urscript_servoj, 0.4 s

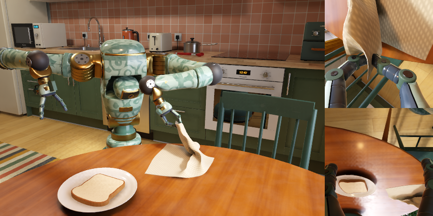R joints 59 102 -40 135 105 -76 -98, 299 -272 146, 19 18 -97, -71 71 0, 83, tips 0 -50 96, 0 49 97. L joints 98 32 -96 123 65 -114 143, 389 122 82, 33 46 -82, -47 -68 -57, 0, tips 0 -5 94, 0 -11 94. Torso joints 240. Camera 1219 -195 417, -91 29 -29, 31 95 0
servoj([1.0231, 1.7781, -0.6951, 2.3613, 1.8261, -1.3317, -1.7138]) # right
rq_move(0) # right
set_thumb([0.000, -0.050, 0.096]) # right
set_index([0.000, 0.049, 0.097]) # right
servoj([1.7020, 0.5594, -1.6723, 2.1459, 1.1260, -1.9846, 2.4919]) # left
rq_move(255) # left
set_thumb([0.000, -0.005, 0.094]) # left
set_index([0.000, -0.011, 0.094]) # left
set_torso([0.240])

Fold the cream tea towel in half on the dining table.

servoj([1.0242, 1.7779, -0.6933, 2.3618, 1.8278, -1.3334, -1.7129]) # right
servoj([1.7112, 0.5324, -1.7069, 2.1501, 1.1212, -1.9834, 2.5323]) # left
set_thumb([0.000, -0.027, 0.072]) # left
set_index([0.000, 0.022, 0.068]) # left
